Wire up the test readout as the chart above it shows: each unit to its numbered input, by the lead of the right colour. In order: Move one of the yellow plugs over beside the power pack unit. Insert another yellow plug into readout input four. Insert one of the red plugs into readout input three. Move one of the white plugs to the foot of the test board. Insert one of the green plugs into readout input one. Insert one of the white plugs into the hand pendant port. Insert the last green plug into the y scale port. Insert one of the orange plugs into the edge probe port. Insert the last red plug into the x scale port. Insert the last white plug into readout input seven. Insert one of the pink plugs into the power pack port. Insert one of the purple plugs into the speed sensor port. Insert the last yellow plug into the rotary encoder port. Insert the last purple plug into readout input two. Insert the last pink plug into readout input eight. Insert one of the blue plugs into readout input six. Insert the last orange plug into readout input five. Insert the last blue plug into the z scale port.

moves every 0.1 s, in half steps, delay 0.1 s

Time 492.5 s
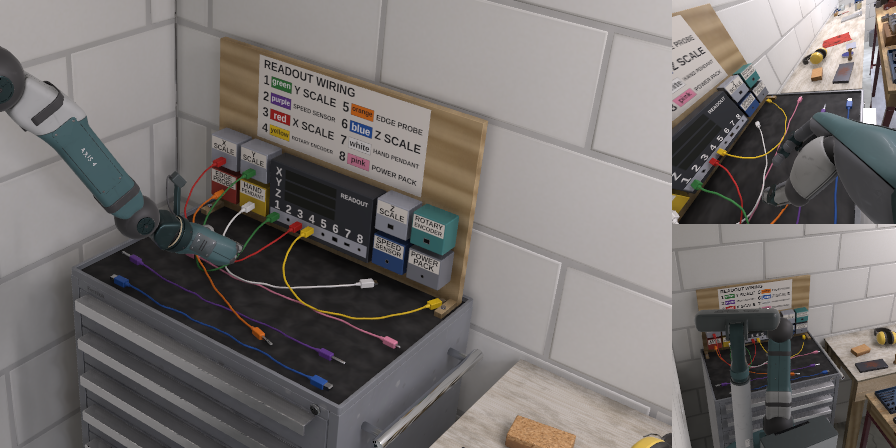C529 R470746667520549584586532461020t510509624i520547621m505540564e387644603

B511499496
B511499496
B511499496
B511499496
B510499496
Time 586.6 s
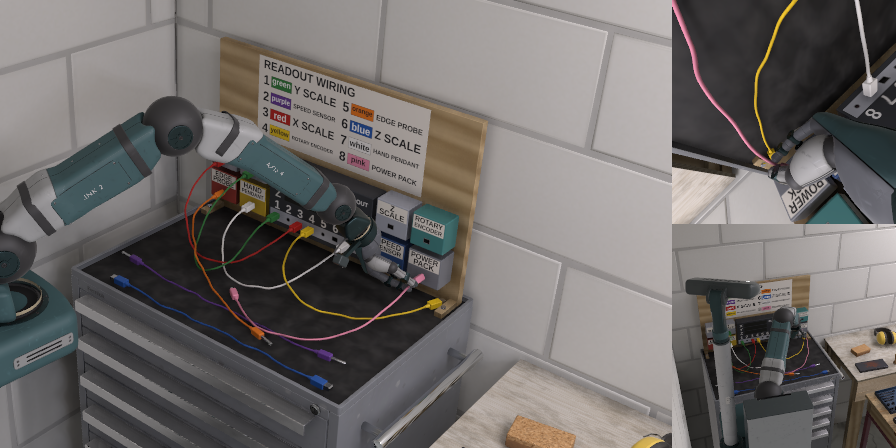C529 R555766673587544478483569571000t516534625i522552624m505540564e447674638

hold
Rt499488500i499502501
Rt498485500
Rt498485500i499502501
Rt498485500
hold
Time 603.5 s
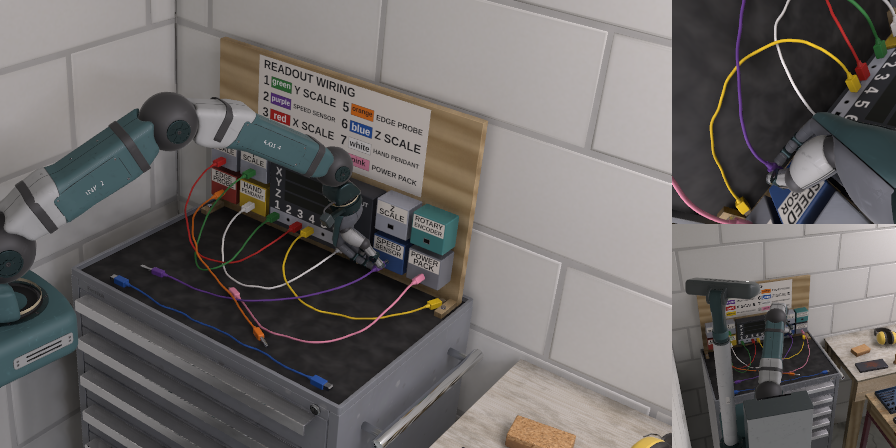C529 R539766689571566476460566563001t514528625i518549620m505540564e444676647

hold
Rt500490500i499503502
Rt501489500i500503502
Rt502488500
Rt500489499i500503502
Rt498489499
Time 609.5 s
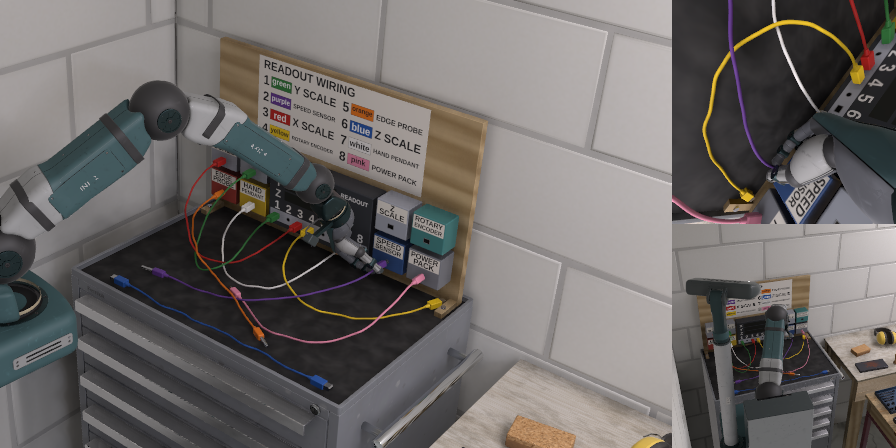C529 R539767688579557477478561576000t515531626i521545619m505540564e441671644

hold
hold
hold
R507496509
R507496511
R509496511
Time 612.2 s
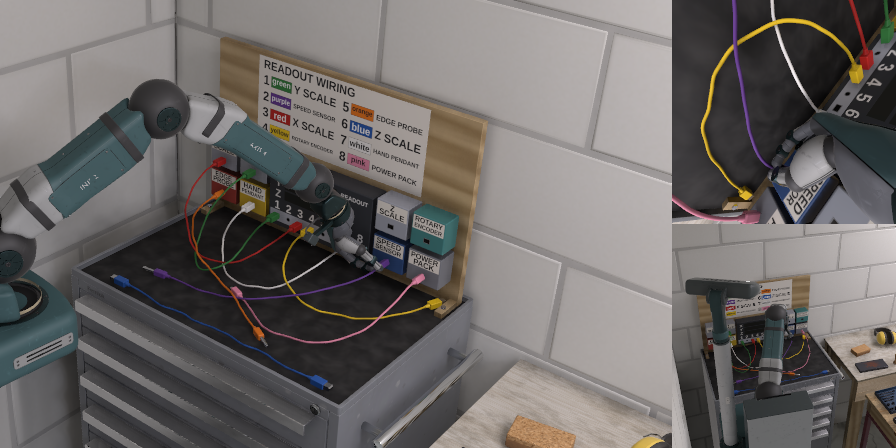C529 R539767688579557477478561576000t514532625i520543616m505540564e441670644

Rt498487500i500502502
Rt500487500i500502502
Rt500486500i500503503
Rt498488499i501505503
Rt498495499i501506504
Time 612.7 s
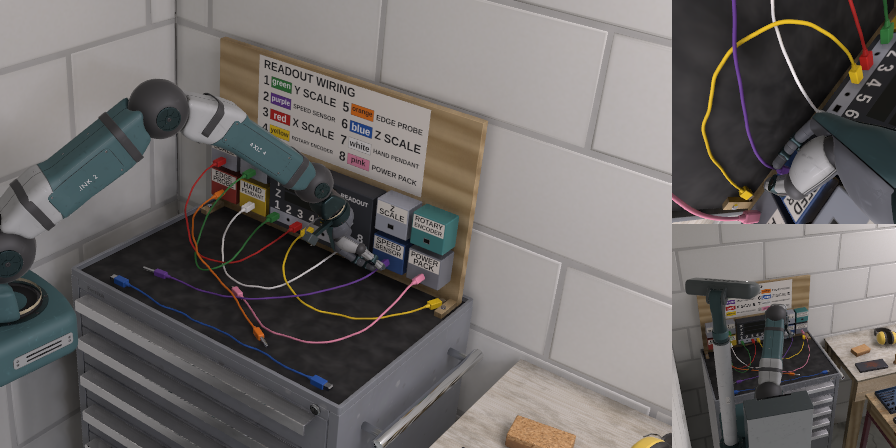C529 R539766688579557477478561576012t512515625i520542617m505540564e441670644

Ri501508504
Rt500501500i502509505
Rt500501500i502509505
Ri502508504
Rt500501500i500502502
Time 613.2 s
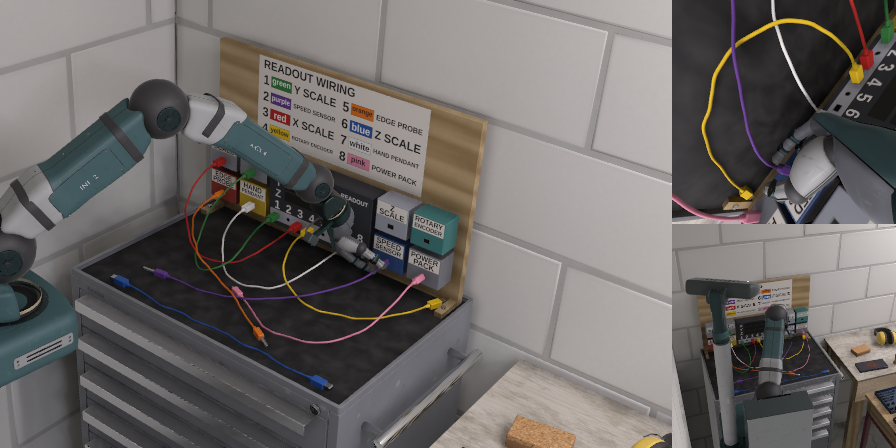C529 R539767688579557477478561576016t512515624i522552623m505540564e441670644

Ri499499501
hold
Ri499501501
R494496499t500501500
R484486498502502502500i500503501
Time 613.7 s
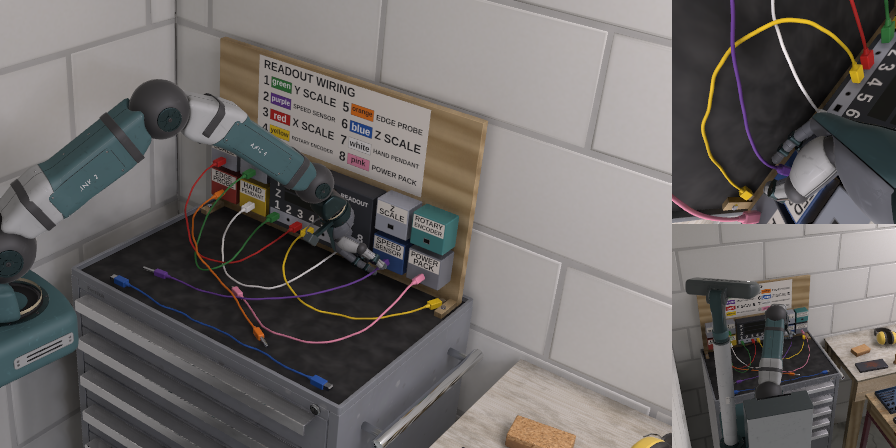C529 R539766688579557477478561576016t512516624i521553624m505540564e440669644

R477474493503508506500
R478460483507516511500i500501501
R483454476508524513500
R489456474510528513500
R495464477513530512500
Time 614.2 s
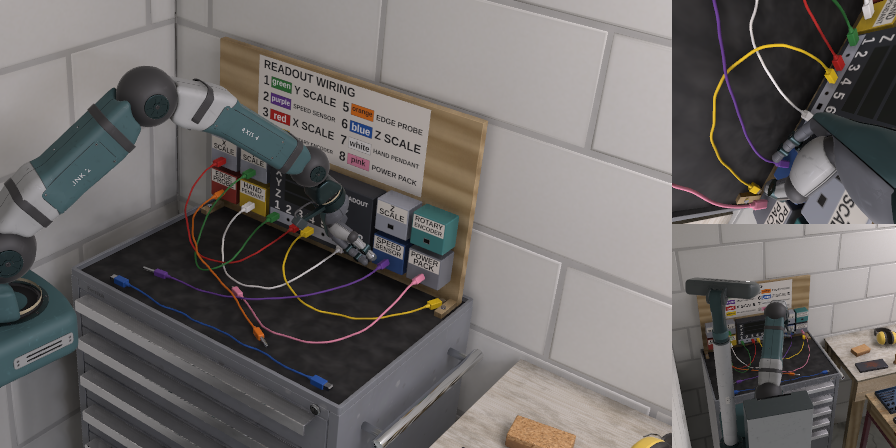C529 R533757683569565469486554583016t512516624i521555626m505540564e436662640

R500470482513532512500
R502478484513532512500
R502488484513530512500
R504494484511530511500
R506496485511532511500
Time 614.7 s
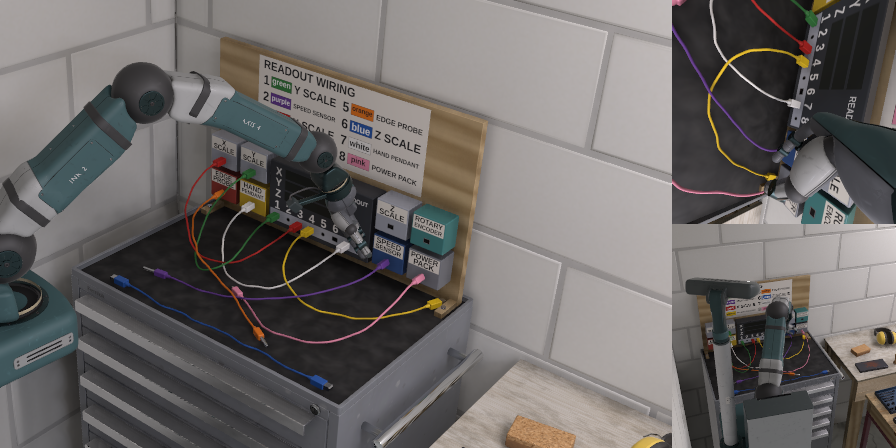C529 R533752678549577459509542590016t512516624i521554626m505540564e436661638

R506500487513532512500
R506500487511532511500
R506500487511530511500
R508500487511532509500
R508502487511532509500
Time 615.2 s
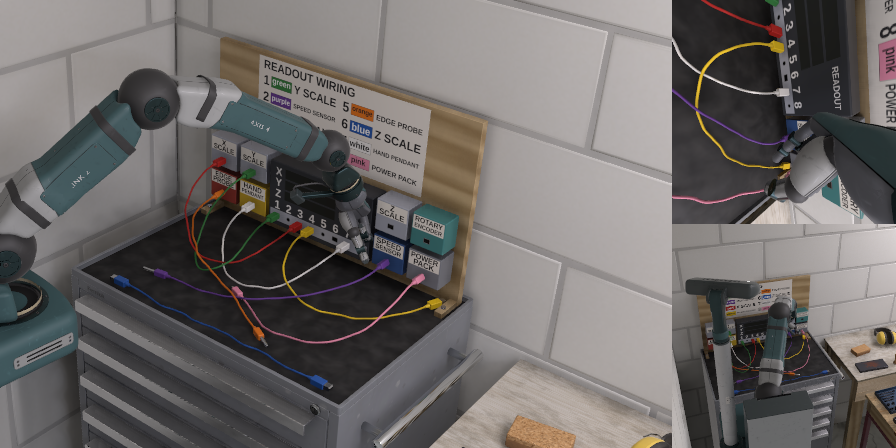C529 R534752674529585456529535589016t512516624i521554626m505540564e438663637

R508502487511532509500
R506504487511532509500
R506502487511532509500
R508502487511532509500
R509504489511532507500
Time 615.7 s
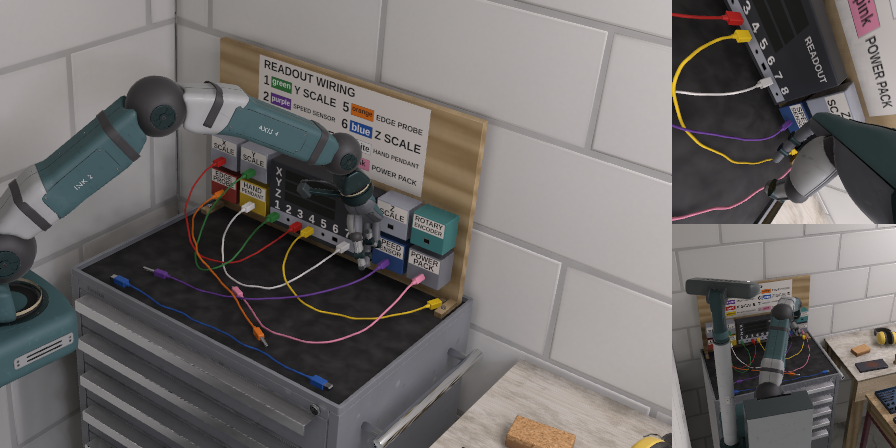C529 R535753671508591460552530580016t512516624i521554626m505540564e441666636

R507506491511532509500
R507504491509532509500
R505506491509532507500
R507508493509532507500
R507514495509532507500
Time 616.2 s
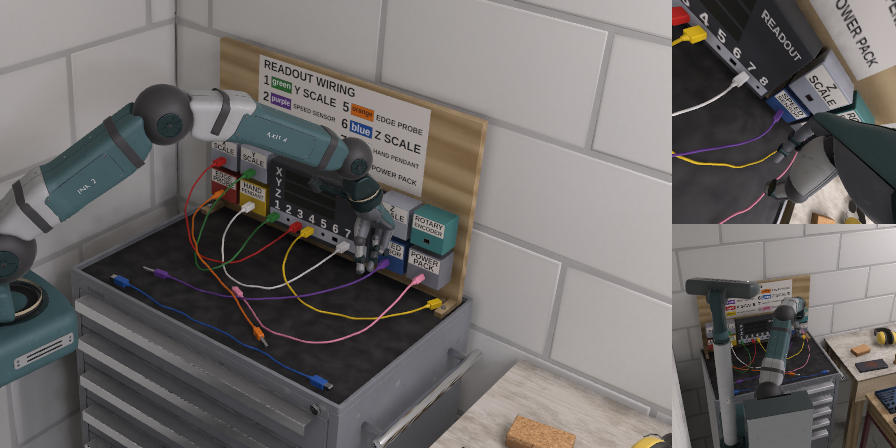C529 R536755669489594469572529563016t512516624i521554626m505540564e444669635

R507524495509532507500
R505538495509532507500
R503550494509532507500
R502560496507526505500
R502564498506518503500
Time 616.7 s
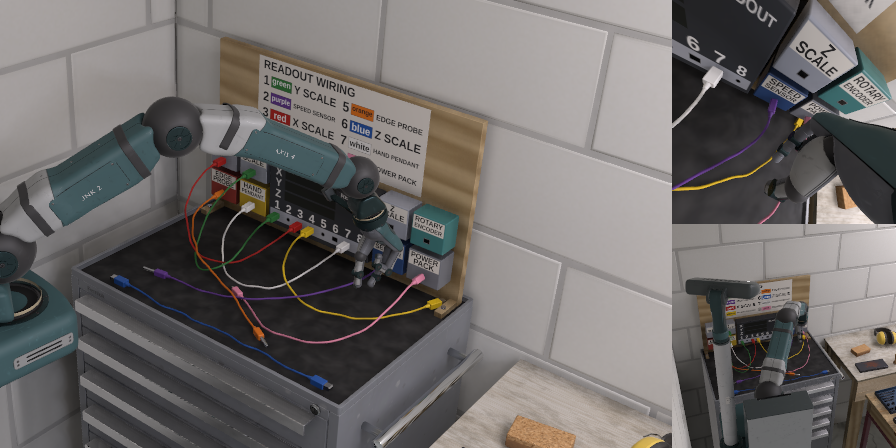C529 R536766668476595482585530543016t512516624i521554626m505540564e449675635

R500558500504510500500
R500544502502506500500
R500528502
R502512502
hold
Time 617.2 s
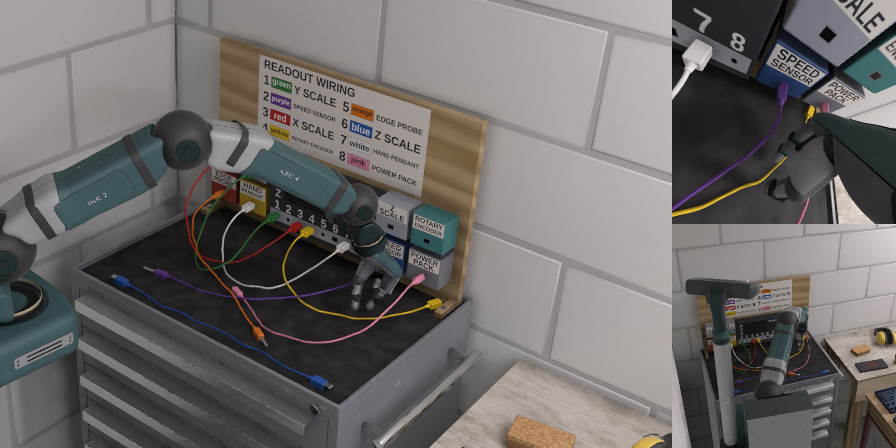C529 R537777669474595485587530538016t512516624i521554626m505540564e451680636

hold
hold
R498504498
R497510496
R491512493500502500500
R487512488
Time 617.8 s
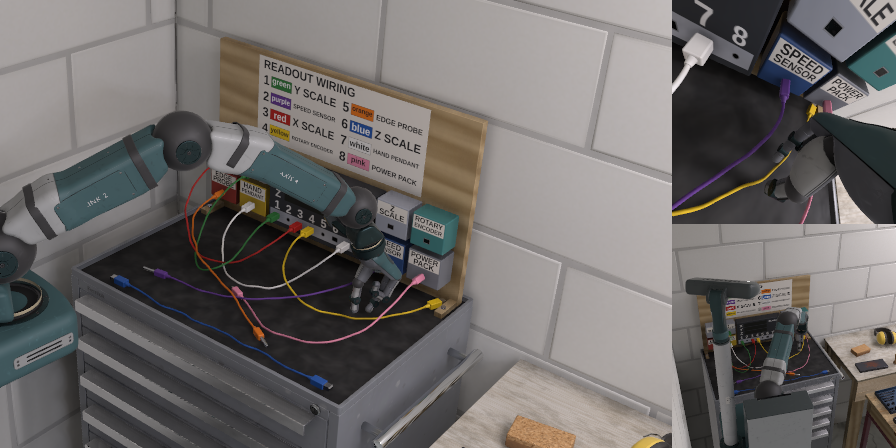C529 R536779668474595485588530538016t512516624i521554626m505540564e451679635

R484508484500504500500
R482502482502506500500
R480500479502506500500
R478500479502506500500
R480500481502506500500
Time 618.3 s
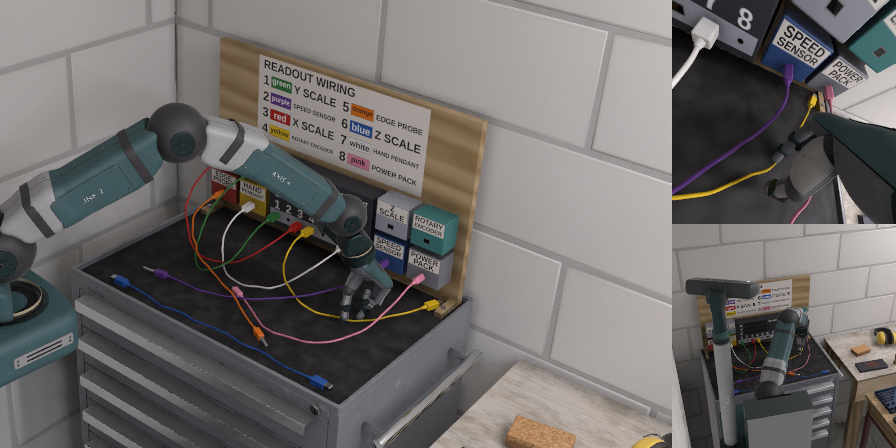C529 R531780663474596488589529534016t512516624i521554626m505540564e449674633

R480500481
R480500481500504502500
R478500481502506502500
R478500483502506500500
R478500483502506500500
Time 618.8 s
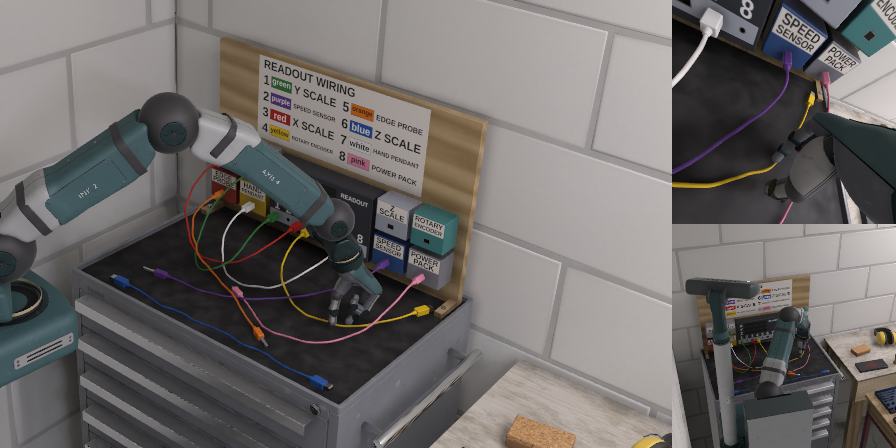C529 R525780658473596490591529530016t512516624i521554626m505540564e446669631

R480500483502506500500
R478500483502506502500
R478500485
R478500485500504500500
R478500485502506500500
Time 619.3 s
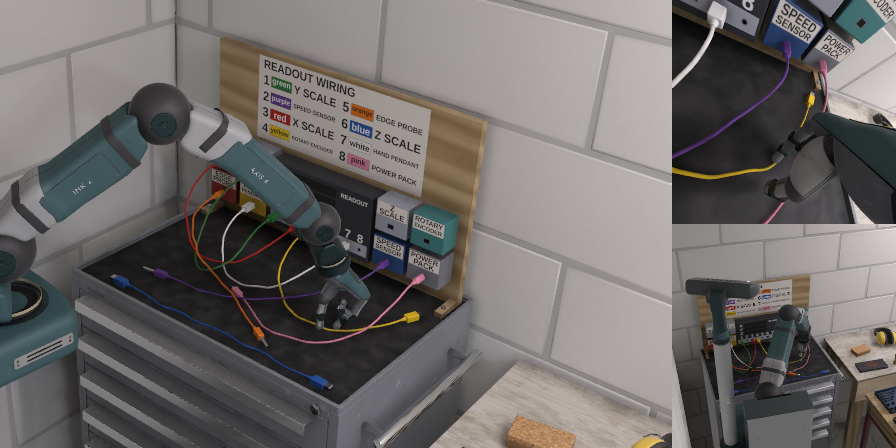C529 R518780654472596493592529525016t512516624i521554626m505540564e443665628

R477500487502506500500
R475500489502504502500
R475500489502504502500
R475500489502504500500
R475500491502504500500
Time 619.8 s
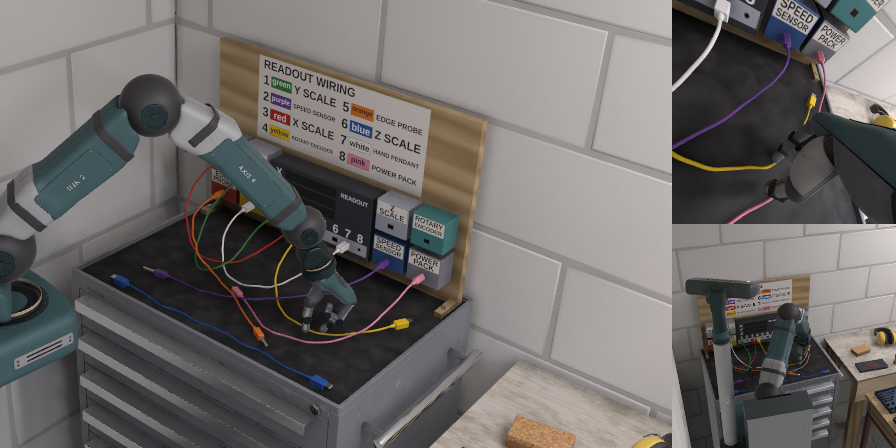C529 R512780651471596495593529521016t512516624i521554626m505540564e439661627

R481500494
R487502494500502502500
R492500497
hold
R500500500
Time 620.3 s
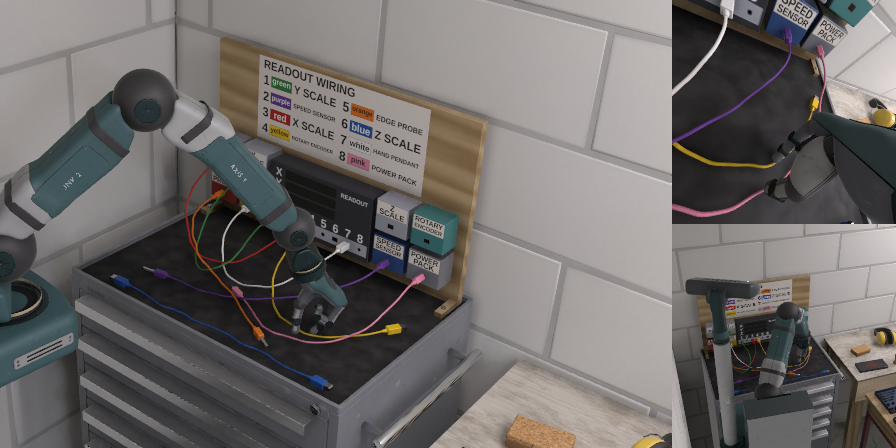C529 R509780650471596496593530520016t512516624i521554626m505540564e438659626

hold
hold
hold
R509496505500498500500
R521492513498494500500
R532488520496488500500
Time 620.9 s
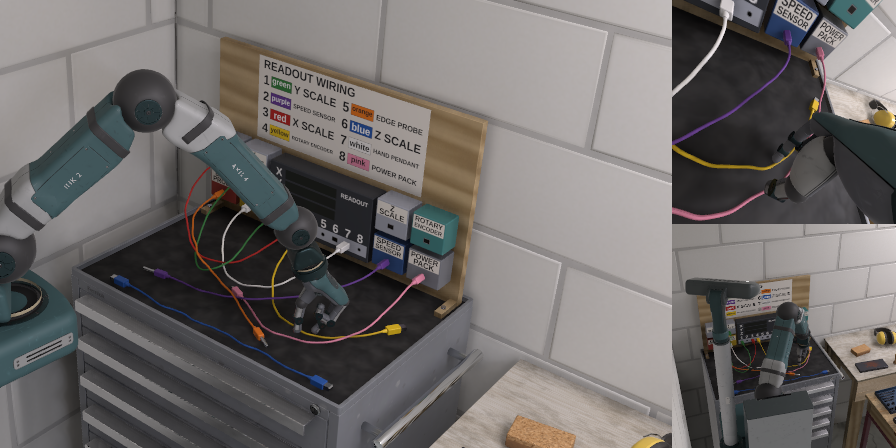C529 R511779651471595495593530522016t512516624i521554626m505540564e439660627

R541486525496484498500
R545488528496484498500
R547490526494482497500
R547490524494482497500
R550492522496484498500
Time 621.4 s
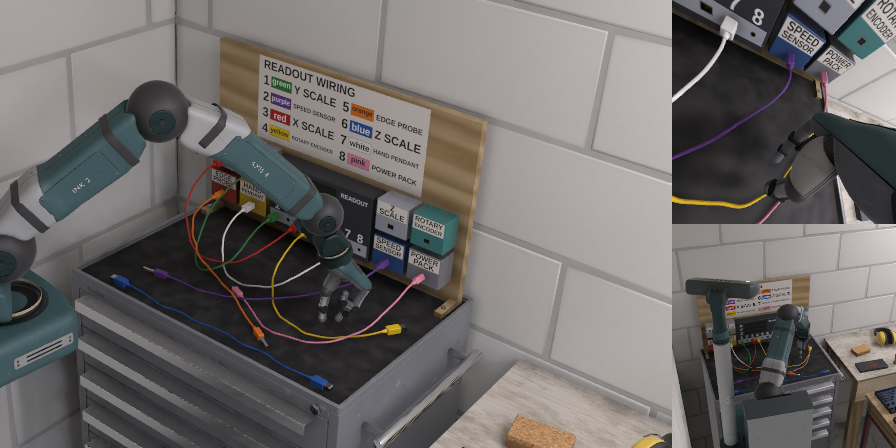C529 R525775658474595485588530536016t512516624i521554626m505540564e444666630

R550496518496488500500
R550500516496490500500
R541500511498494498500
R530500506
R514498502
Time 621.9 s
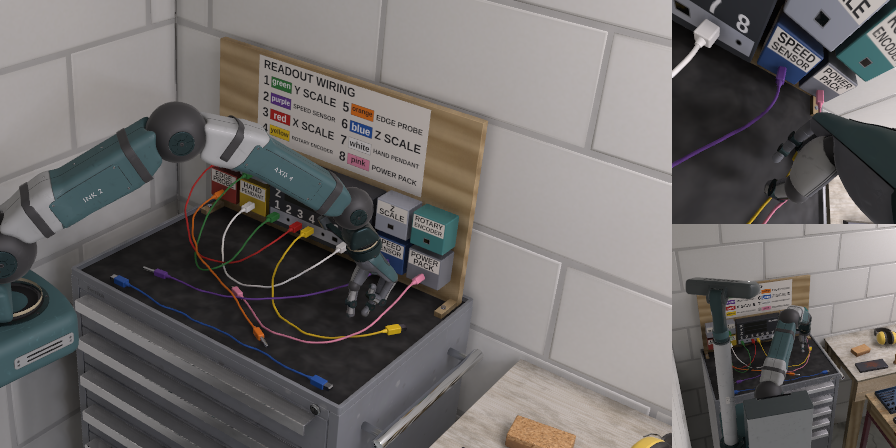C529 R536775661476595482586530541016t512516624i521554626m505540564e450676632

R504500500
hold
R500500500500498500500
hold
R500500500500500500500
Rt500499500i500497498
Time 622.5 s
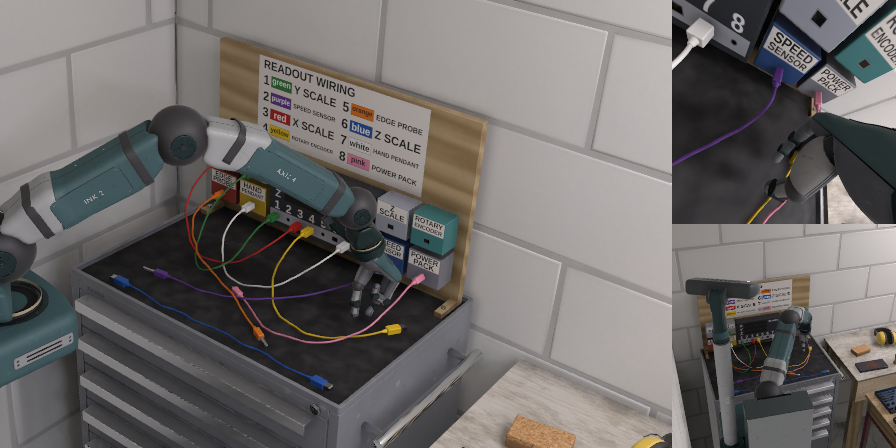C529 R536775661476595482586530541016t512516624i521554625m505540564e450676632

Rt498488500
Rt498490501i500497498
Rt498492501i500496498
Rt498493501i500496498
Rt498492500i500496498
Rt498490499i500497498
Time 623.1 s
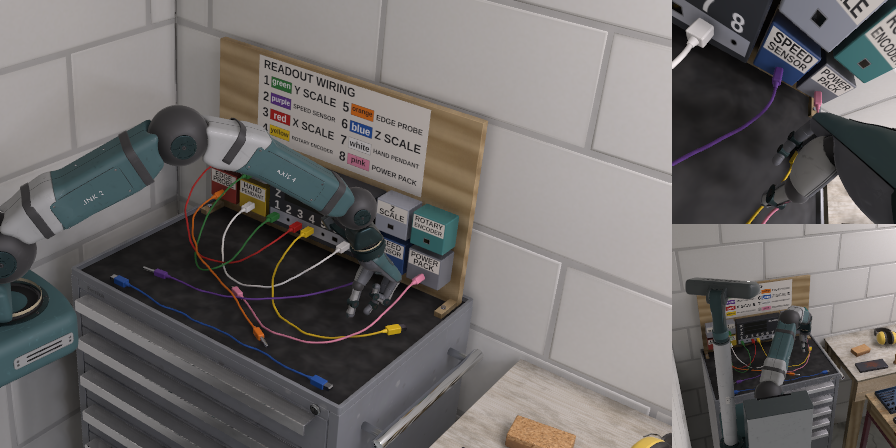C529 R536775661476595482586530541027t509501625i521547622m505540564e450676632

Rt498488497i500498498
Ri500498498
Ri500498498
hold
Rt500499500
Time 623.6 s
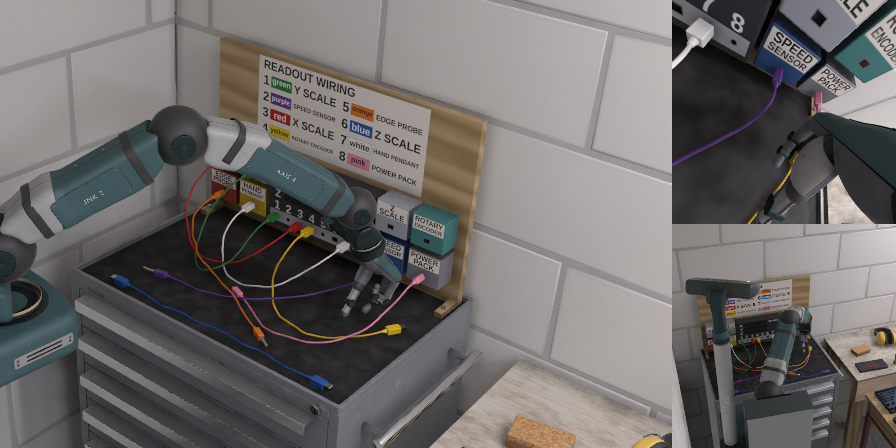C529 R536775661476595482586530541038t507489622i521543618m505540564e450676632

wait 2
R506502499502504500500
R512504498502508498500
R517508496504514499500
R521510493506518499500
R526510489506518497500
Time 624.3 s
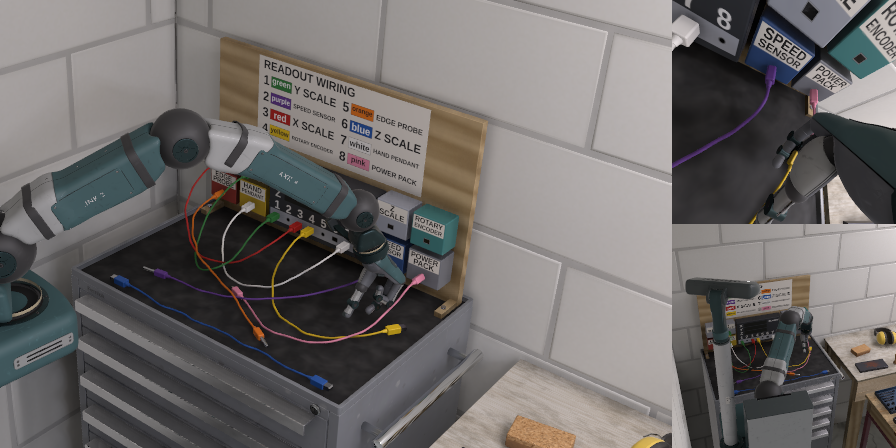C529 R539776661475596486589528535037t507489623i521543618m505540564e452679632

R526508485506518497500
R525506481506518497500
R523504481506518497500
R523504479506518497500
R523504477506518497500
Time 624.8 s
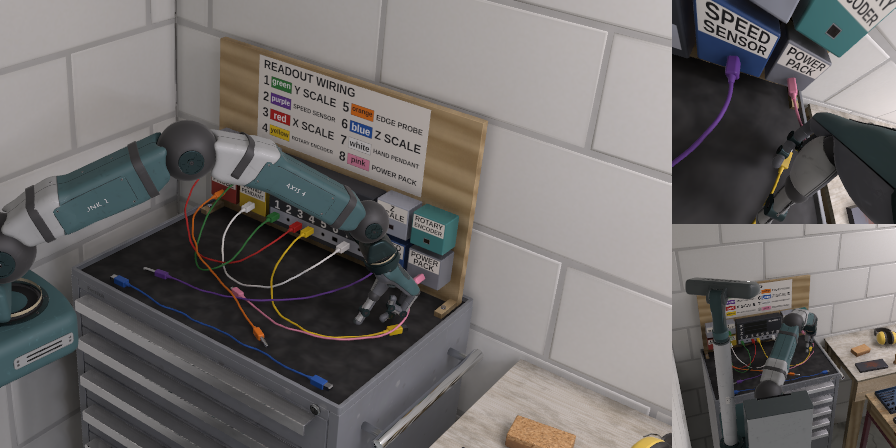C529 R546778657476597497595524520037t507489623i521543618m505540564e455682629

R521502476504516497500
R519500478504512497500
R515500480504510499500
R512500485502508498500
R507500493
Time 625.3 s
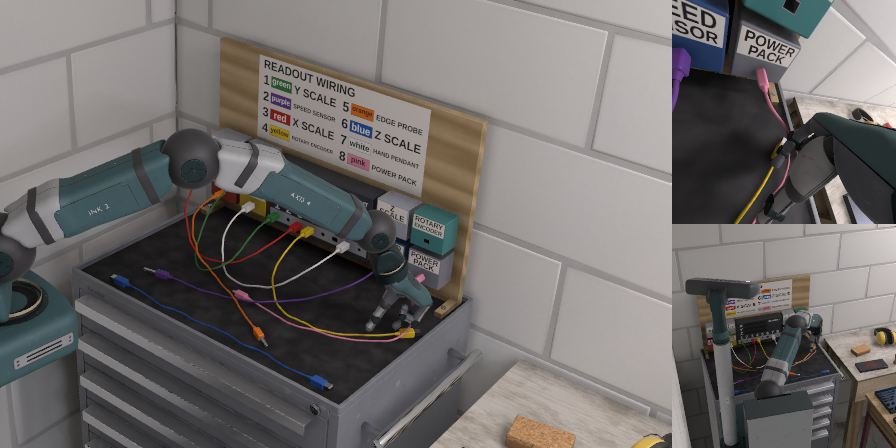C529 R551779652478598504597521510037t507489623i521543618m505540564e456684627

hold
hold
Rt511498501
hold
Rt511498500
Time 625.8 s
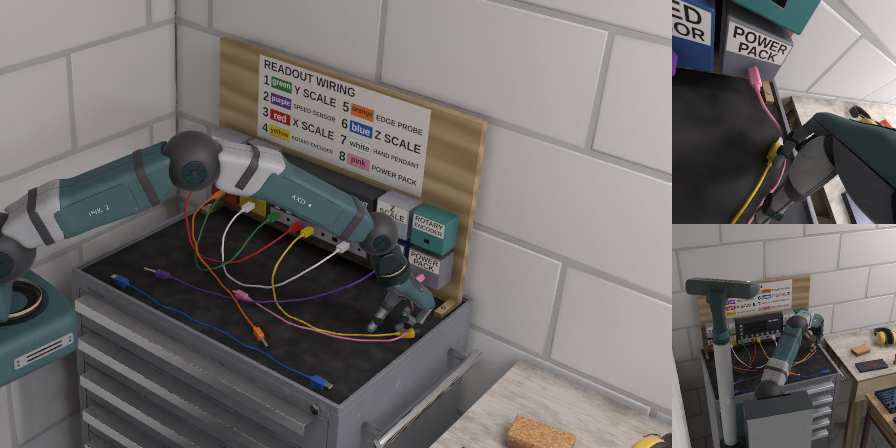C529 R551779651479598504597521509039t515488623i521543618m505540564e456684626

Rt511499500
Rt510499500
Rt510499499
Rt511499499
Rt510499499
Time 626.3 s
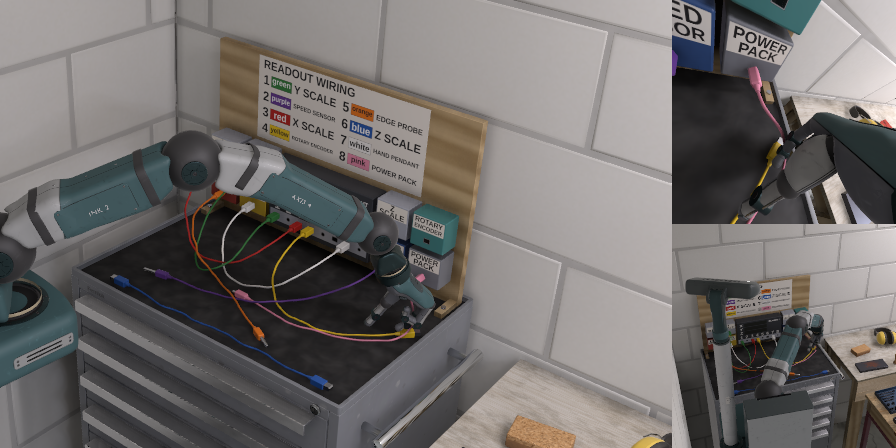C529 R551779651479598504597521509041t533486622i521543618m505540564e456684626

Rt509500499
Rt510500498
Rt511500498
Rt510500498
Rt509507499
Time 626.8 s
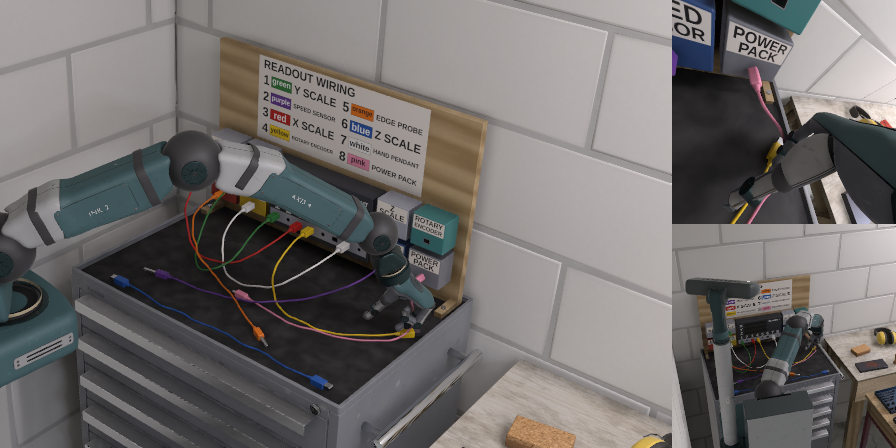C529 R551779651479598504597521509040t549486619i521543618m505540564e456684626

Rt511510499
Rt509525501
Rt506523501
Rt504524500
Rt503523498
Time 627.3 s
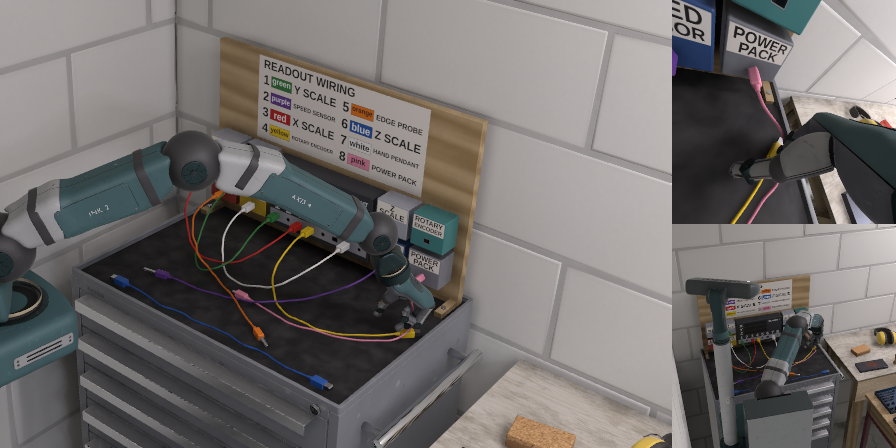C529 R551779651479598504597521509010t560517620i521543618m505540564e456684626

Rt501522497
Rt500522496
Rt498521496
Rt497518496
Rt497512496
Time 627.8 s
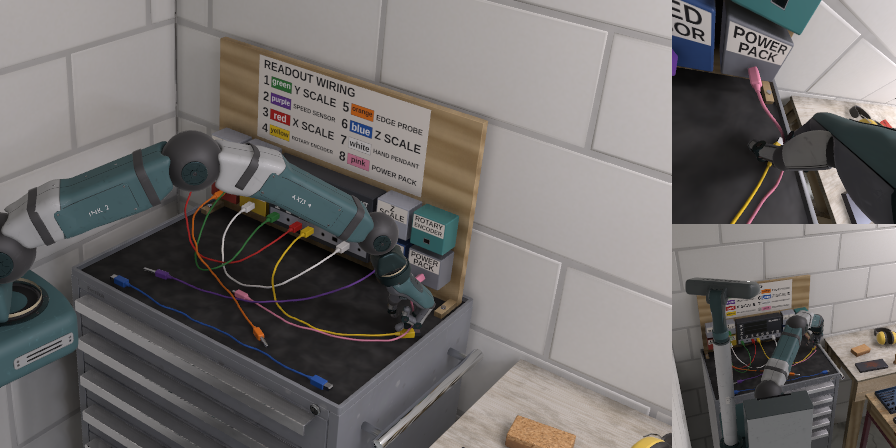C529 R551779651479598504597521509000t559546615i521543618m505540564e456684626

hold
Rt499504498
Rt499503499
R498500498500498496500t499503499
R497500496499496492500
R495502493499494488500
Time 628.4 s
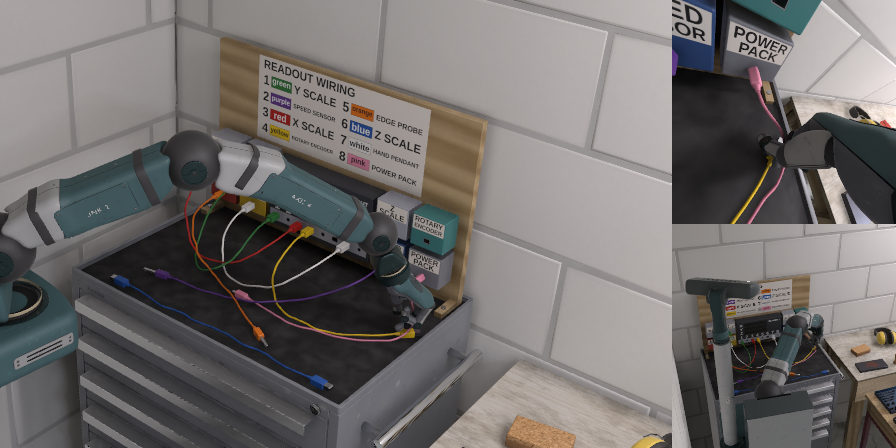C529 R551779651482598503598518511000t557555611i521543618m505540564e455683626

R497502492498492484500
R499502492498490482500t499500500
R499502494498490482500
R499504496498492482500
R500504496498492482500t499500500
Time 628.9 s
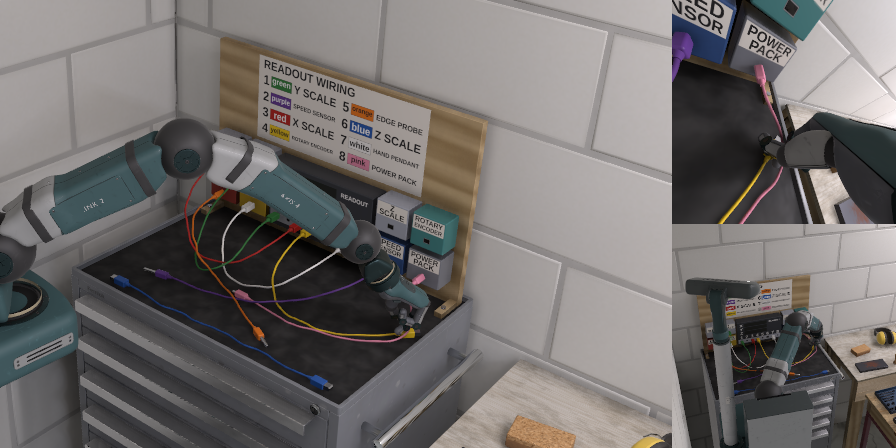C529 R551779649496600501598504518000t556555611i521543618m505540564e453677625

R501504494496492481500
R501506494496492481500t499501500
R504506497498494482500
R508504499498496482500
R512504499498496484500
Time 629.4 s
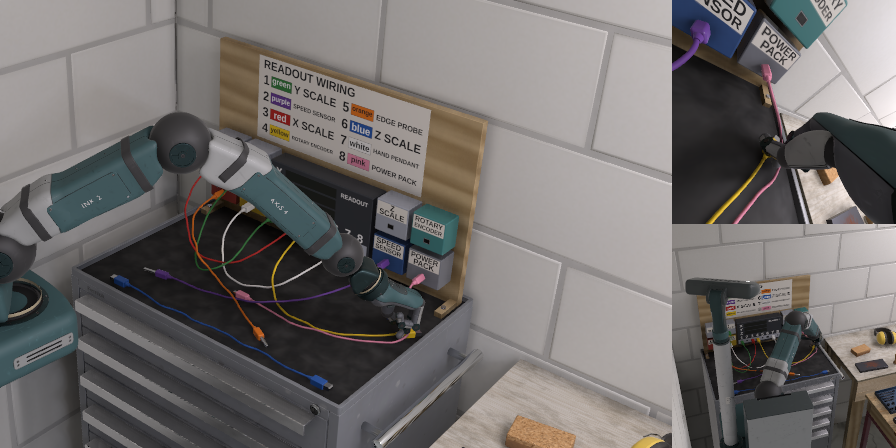C529 R553781648515599499596485525000t555556611i521543618m505540564e452676625

R512502499498496488500t499500500
R510502499499498490500
R508502501
R504502500500500496500
Rt499500500
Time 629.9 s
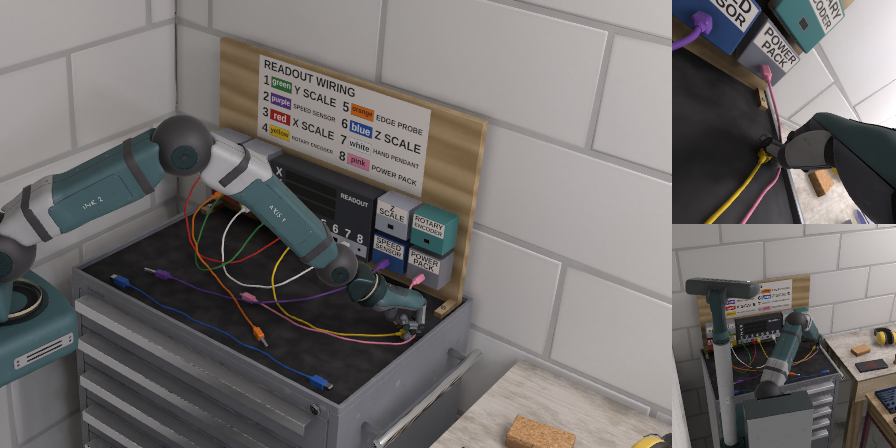C529 R556781648523597499594478527000t554556611i521543618m505540564e453677625

hold
hold
R500500504502502502500t499501500
R499500506506504503500
R499500510510508503500
R499500512515512506500
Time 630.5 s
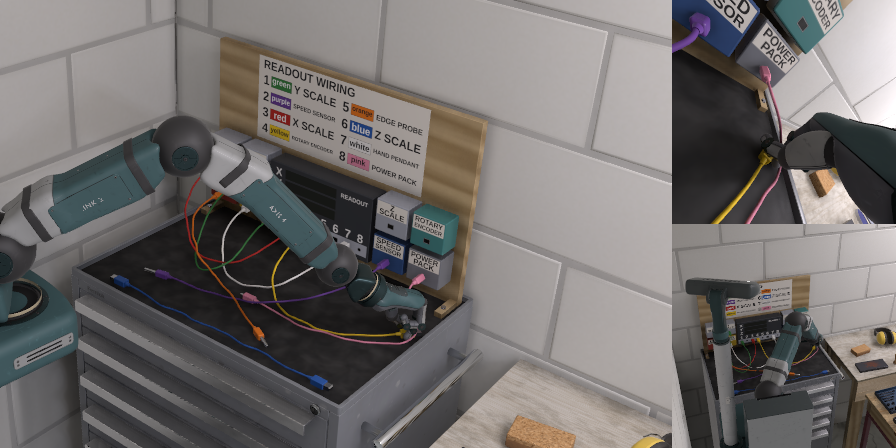C529 R556781649522597501595478524000t552557611i521543618m505540564e453677625

R499500512517514506500t499500500
R499500512517516506500
R497500510519516506500
R497502508519518506500
R497502508519518508500t499500500
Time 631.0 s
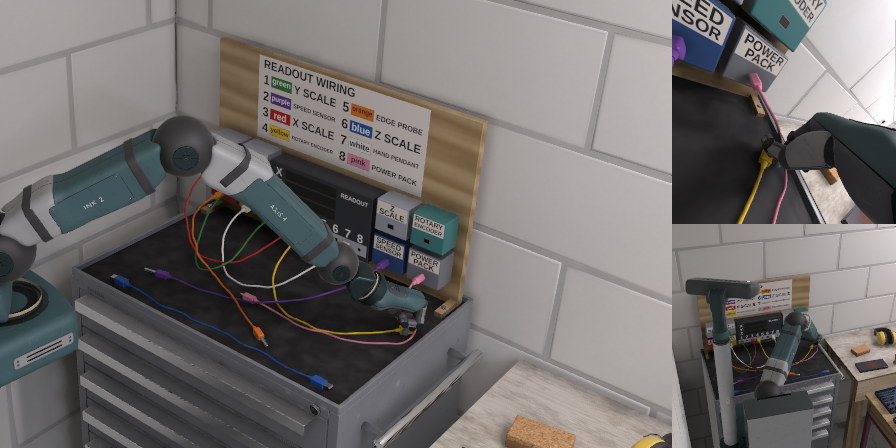C529 R555781653518597514598481507000t551557611i521543618m505540564e453678626

R499502508519518508500
R499502508517518508500
R497502508517518508500
R497502508517518508500
R497500508517518508500t499500500
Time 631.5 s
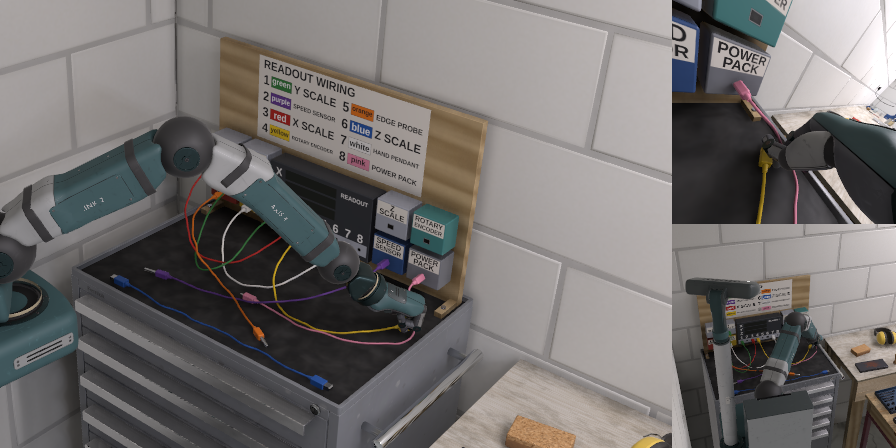C529 R554782656513594530599491485000t550557611i521543618m505540564e453678626

R497500508517518510500
R495502507517518510500
R495502507517518510500
R495502509517518510500
R495502509517518510500
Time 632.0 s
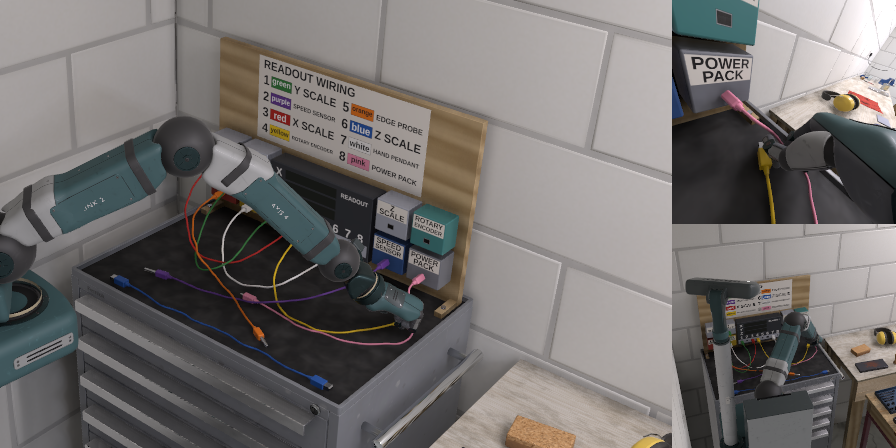C529 R553782658511590542595503470000t549557611i521543618m505540564e453678627

R495502509515518512500
R495502511515518512500
R493502511515518512500
R492502513513518510500
R492500513513516508500
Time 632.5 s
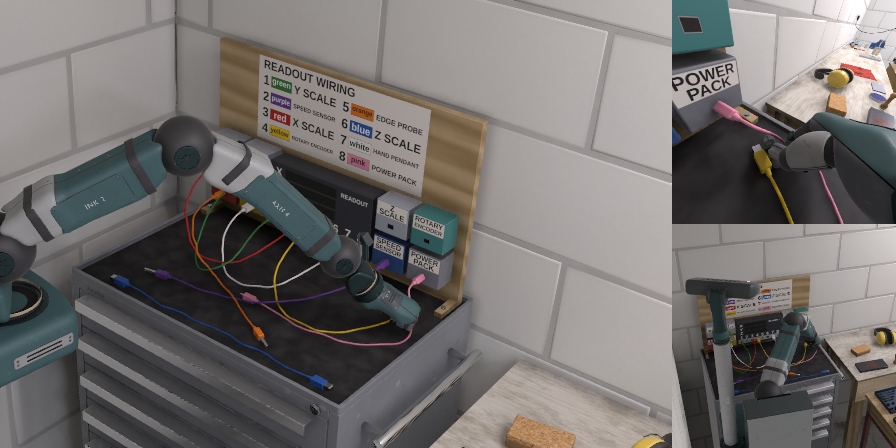C529 R551782662510584553587519454000t549557611i521543618m505540564e453678628

R490502513513516506500
R491502511513516506500
R493500511512514503500
R492500513510510503500
R490500513508508503500
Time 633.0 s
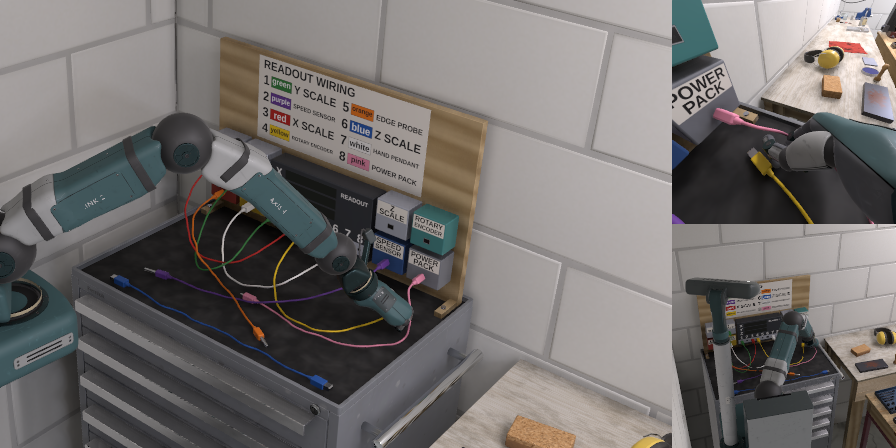C529 R549782666514578561579528446000t549557611i521543618m505540564e452678630

R490502513508508503500
R490500513506506501500
R488500513506504501500
R489500511504504500500
R491502511504502500500
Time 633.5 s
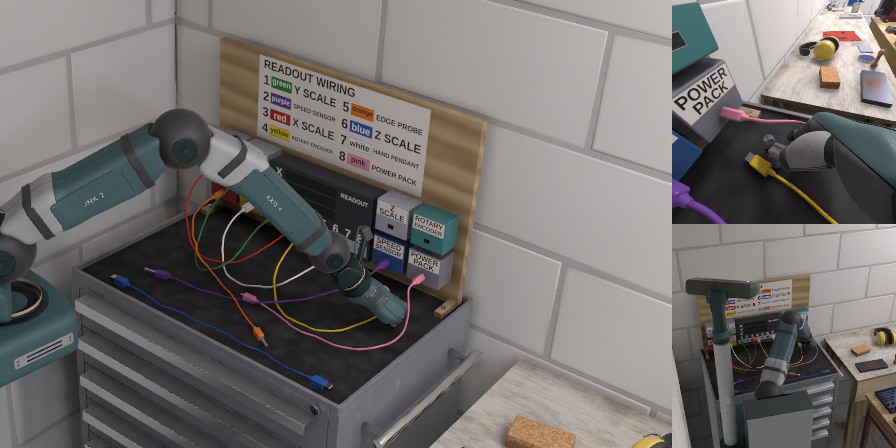C529 R546782669516575564575533443000t549557611i521543618m505540564e451676631

R493500509504502499500
R493500507
hold
hold
hold
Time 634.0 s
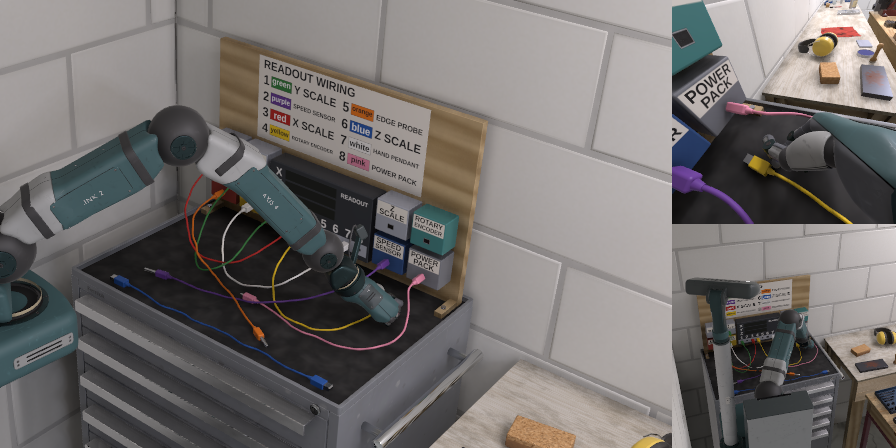C529 R545783670517574566575533443000t549557611i521543618m505540564e450676632

Rt502488506
Rt502487505
Rt502485506
Rt503476506
Rt503476505
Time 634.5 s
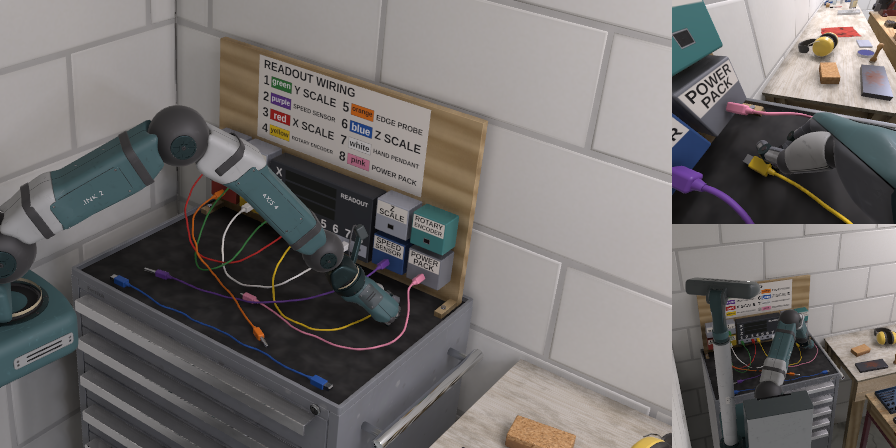C529 R545782670517574566575533443000t551543617i521543618m505540564e450676632

Rt503475503
Rt503475500
Rt503475498
Rt504475495
Rt505480493
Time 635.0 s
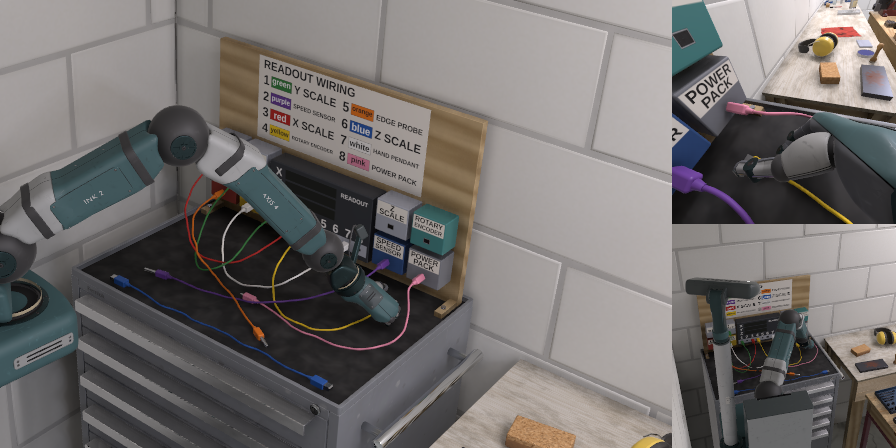C529 R545782670517574566575533443027t557499620i521543618m505540564e450676632

Rt507488494
Rt507494495
Rt490506504
Rt489505505
Rt488504505
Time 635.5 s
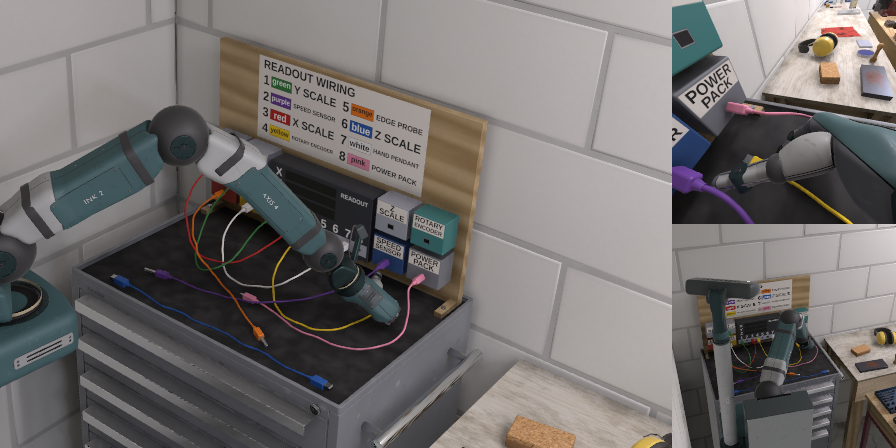C529 R545782670517574566575533443034t555492618i521543618m505540564e450676632

Rt485498503
Rt484499503
Rt484503503
Rt485507503
Rt486510502
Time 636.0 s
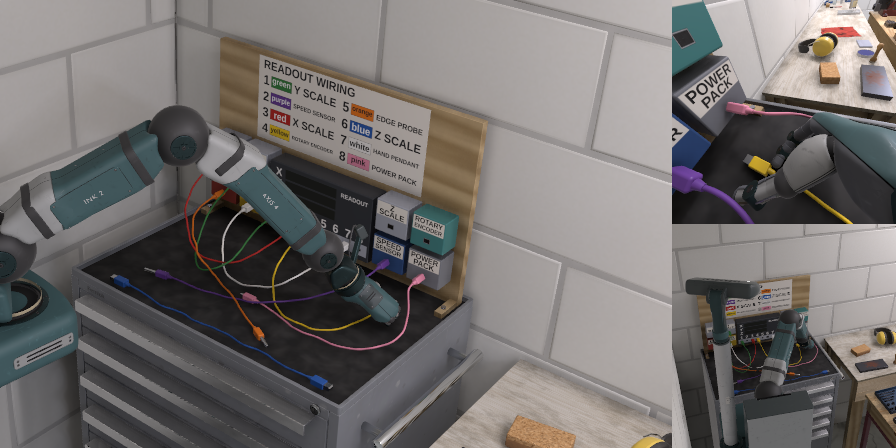C529 R545782670517574566575533443033t535494623i521543618m505540564e450676632

Rt487511501
Rt488508500
Rt491505500
hold
hold
